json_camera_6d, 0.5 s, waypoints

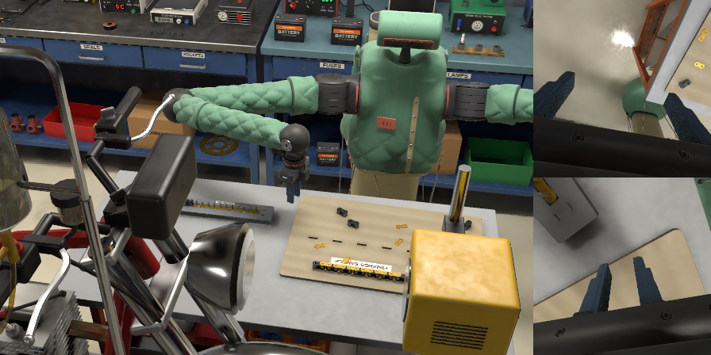R 82 55 2027, 1 80 60, 51 -52 68, 28. L 820 -10 1757, 1 80 61, -99 -7 11, 110. Base. Camera 1342, -1 -80 -60
{"right": {"position": [0.082, 0.055, 2.027], "rotation": [-0.861, -0.300, 0.411, 0.509, -0.522, 0.685], "gripper": 0.028}, "left": {"position": [0.820, -0.010, 1.757], "rotation": [-0.124, 0.602, -0.789, -0.992, -0.067, 0.106], "gripper": 0.110}, "base": [0.000, 0.000, 0.000]}

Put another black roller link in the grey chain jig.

{"right": {"position": [0.221, 0.073, 2.024], "rotation": [-0.781, -0.372, 0.501, 0.624, -0.476, 0.620], "gripper": 0.028}, "left": {"position": [0.821, -0.009, 1.757], "rotation": [-0.124, 0.602, -0.788, -0.992, -0.068, 0.105], "gripper": 0.110}, "base": [0.000, 0.000, 0.000]}
